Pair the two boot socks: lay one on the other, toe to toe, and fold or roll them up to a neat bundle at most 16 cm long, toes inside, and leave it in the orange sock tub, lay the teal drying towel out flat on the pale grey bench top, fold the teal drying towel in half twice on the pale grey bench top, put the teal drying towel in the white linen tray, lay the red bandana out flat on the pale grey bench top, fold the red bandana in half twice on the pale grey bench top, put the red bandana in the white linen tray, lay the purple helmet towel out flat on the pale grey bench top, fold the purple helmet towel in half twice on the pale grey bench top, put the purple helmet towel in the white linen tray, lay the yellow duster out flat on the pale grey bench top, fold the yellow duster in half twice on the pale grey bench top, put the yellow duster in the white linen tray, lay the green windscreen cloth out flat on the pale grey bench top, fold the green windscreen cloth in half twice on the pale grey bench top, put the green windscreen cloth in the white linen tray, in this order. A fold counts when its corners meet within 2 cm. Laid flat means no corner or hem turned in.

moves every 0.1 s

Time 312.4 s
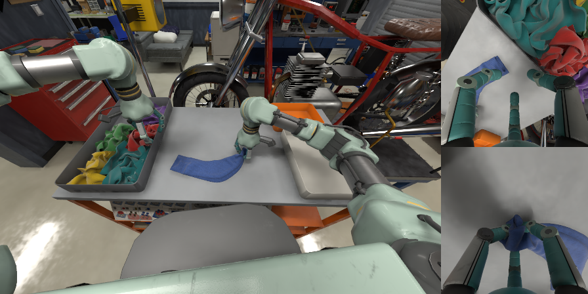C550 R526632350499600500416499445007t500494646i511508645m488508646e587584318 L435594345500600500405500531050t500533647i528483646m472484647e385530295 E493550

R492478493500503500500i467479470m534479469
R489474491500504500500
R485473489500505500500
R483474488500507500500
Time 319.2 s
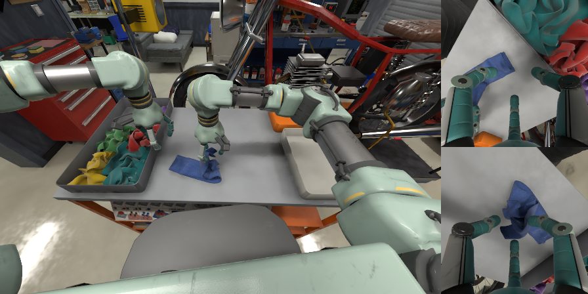C550 R491608335499600500400499495059t500462647i532518647m468519647e561557331 L443601343500600500405500530066t500541647i535479646m465480647e389533299 E493550

R560479522 L515514496500499500500
R561484523500498500500e551497489 L512512497
R561487522e549500487 L510511496500498500500
R561490522500498499500e546505484 L508511496
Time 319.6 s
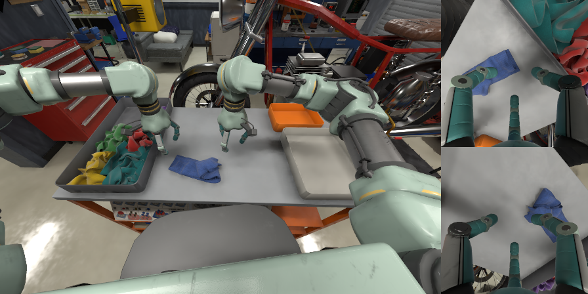C550 R510601343499600500400499492066t500459647i535520647m464520647e578553327 L447605342500600500404500529066t500541647i535479646m465480647e390535301 E493550

R561491523 L507510497
R561493523500498499500 L506509498
R561496523 L505511497
R561497522500499500500 L504511497
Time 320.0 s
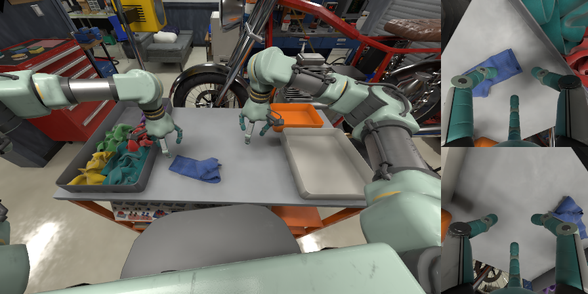C550 R527600350500600500400500491066t500459647i535520647m464520647e592555322 L448609342500600500404500528066t500541647i535479646m465480647e391537302 E493550

R554497520500499500500 L503508497
R544498516 L502506498501499500500
R529498510
R515498505
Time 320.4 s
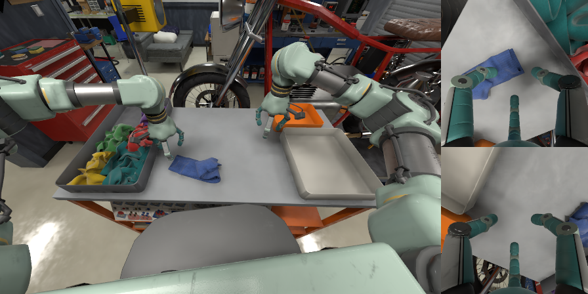C550 R545599357499600499401499489066t500459647i535520647m464520647e601555316 L449612342500600500404500528066t500541647i535479646m465480647e391539302 E493550

L499500499
hold
hold
hold
